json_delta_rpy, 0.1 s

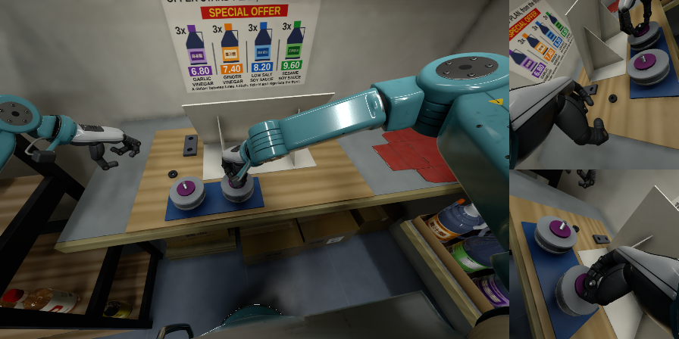R 473 -17 103, 0 0 -100, 86 52 0, 27, tips 15 26 125, 24 67 125, 6 68 126. L 550 292 144, 0 0 -100, -64 77 0, 18, tips 17 -23 107, 17 -70 108, 6 -43 74. Base. Camera 129 -13 527, 65 -11 -75, -16 -99 0

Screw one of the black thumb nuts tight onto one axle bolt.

{"right": {"position": {"x": -0.8, "y": -0.4, "z": 0.4}, "rotation": {"roll": -0.3, "pitch": 0.4, "yaw": 0.6}, "grip": 0.12, "thumb": {"thumb_x": -0.5, "thumb_y": 9.5, "thumb_z": -1.9}, "index": {"index_x": -1.0, "index_y": 0.8, "index_z": -1.0}, "middle": {"middle_x": 0.0, "middle_y": -2.3, "middle_z": -0.9}}}
